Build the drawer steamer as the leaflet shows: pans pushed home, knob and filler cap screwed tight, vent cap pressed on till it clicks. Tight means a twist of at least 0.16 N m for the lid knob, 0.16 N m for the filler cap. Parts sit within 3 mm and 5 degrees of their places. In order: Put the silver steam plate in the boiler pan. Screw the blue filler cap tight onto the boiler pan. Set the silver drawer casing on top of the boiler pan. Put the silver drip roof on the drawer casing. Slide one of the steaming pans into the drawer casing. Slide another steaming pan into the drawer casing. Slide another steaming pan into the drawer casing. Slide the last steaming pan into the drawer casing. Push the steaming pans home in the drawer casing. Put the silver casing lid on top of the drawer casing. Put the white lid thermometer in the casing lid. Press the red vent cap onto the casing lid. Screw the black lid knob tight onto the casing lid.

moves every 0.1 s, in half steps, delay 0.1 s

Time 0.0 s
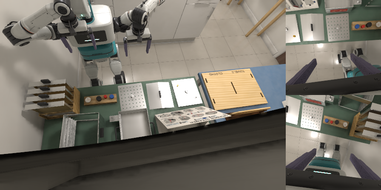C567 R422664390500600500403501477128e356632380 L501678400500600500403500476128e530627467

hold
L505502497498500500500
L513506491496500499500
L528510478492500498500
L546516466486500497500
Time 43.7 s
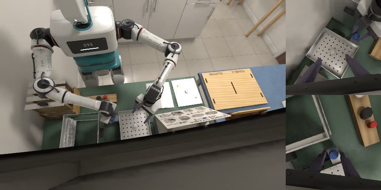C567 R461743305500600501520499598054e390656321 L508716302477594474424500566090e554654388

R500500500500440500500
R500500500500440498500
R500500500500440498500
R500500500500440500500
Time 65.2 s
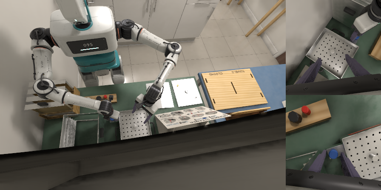C567 R461743305501600500599499485054e390658321 L508716302477594474424500566090e554654388

R500500502500440500500
R500500500500440500500
R500500500500440500500
R500500502500440498500
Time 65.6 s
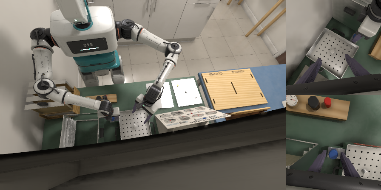C567 R461743306500600501597499526054e390659321 L508716302477594474424500566090e554654388

R500500502500440498500
R500500500500440500500
R500500498500440500500
R500500498500440500500
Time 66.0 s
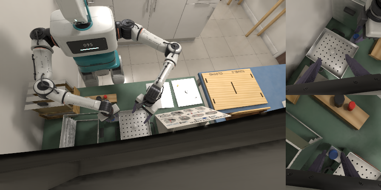C567 R461743306501600501575499567054e389659321 L508716302477594474424500566090e554654388

R500500500500442500500
R500500500500442500500
R500500500500440500500
R500500500500440500500
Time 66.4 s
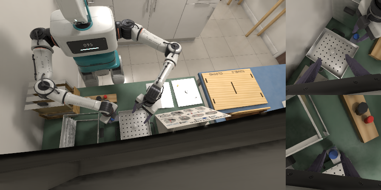C567 R461743305500600501537499593054e390659321 L508716302477594474424500566090e554654388

R500500500500440498500
R500500500500440498500
R498500500500454500500
R500500500
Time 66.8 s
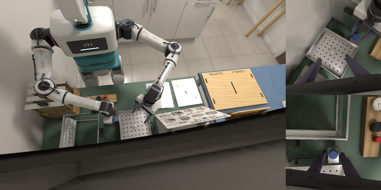C567 R461743305500600502494498600054e390660321 L508716302477594474424500566090e554654388

R500500498500496500500
hold
R500500500
hold
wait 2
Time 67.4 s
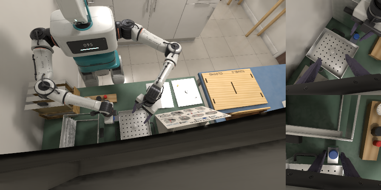C567 R461743305500600502494498600054e390660321 L508716302477594474424500566090e554654388

R500500500500500500492
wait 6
R500500500500500500492
hold
R500500500500500500492
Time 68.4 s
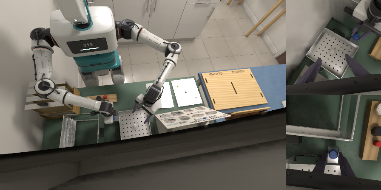C567 R461743305500600502494498600038e390660321 L508716302477594474424500566090e554654388

hold
hold
hold
R500500500500500500492
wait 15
R500500500500518500500
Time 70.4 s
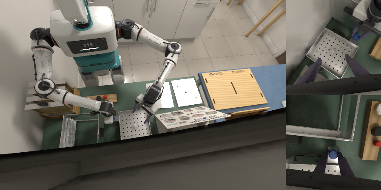C567 R461743305500600502494498600035e390660321 L508716302477594474424500566090e554654388

R500500500500550500500
R500500500500572500500
R500500500500566500500
R500500500500546500500
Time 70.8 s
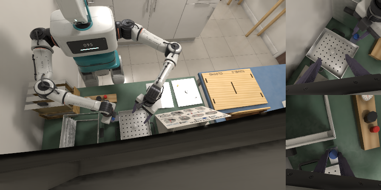C567 R461743305501600501536498593035e389660321 L508716302477594474424500566090e554654388

R500500500500478500500
hold
hold
hold
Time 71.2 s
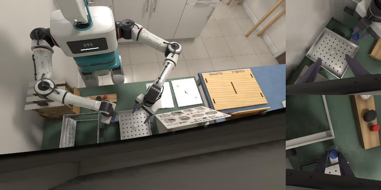C567 R461743305501600501528499596035e390660321 L508716302477594474424500566090e554654388

hold
R500500500500500500518
hold
hold
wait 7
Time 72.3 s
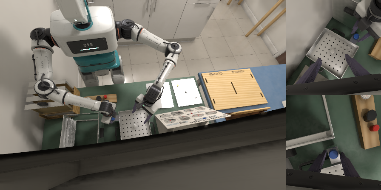C567 R461743305501600501528499596053e390660321 L508716302477594474424500566090e554654388

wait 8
R500500500500498500500
hold
R498500500500498500500
R498500501
hold
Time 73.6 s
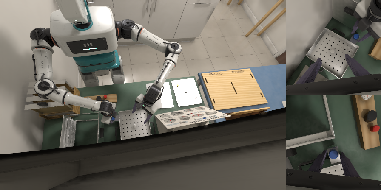C567 R461743305501600501527499596053e389660321 L508716302477594474424500566090e554654388

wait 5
R500500500500500500492
hold
hold
hold
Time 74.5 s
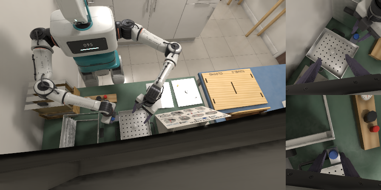C567 R461743305501600501527499596045e389660321 L508716302477594474424500566090e554654388

R500500500500500500492
hold
R500500500500500500492
hold
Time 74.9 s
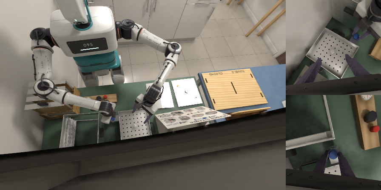C567 R461743305501600501527499596035e389660321 L508716302477594474424500566090e554654388

hold
hold
R500500500500500500492
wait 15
R500500500500504500500
R500500500500512500500
R500500500500520500500
R500500500500498500500
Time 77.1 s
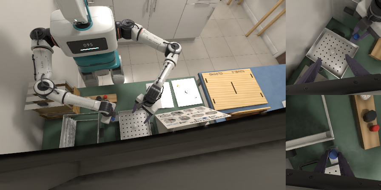C567 R461743305501600501533499594035e389660321 L508716302477594474424500566090e554654388

hold
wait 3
R500500500500498500519
hold
hold
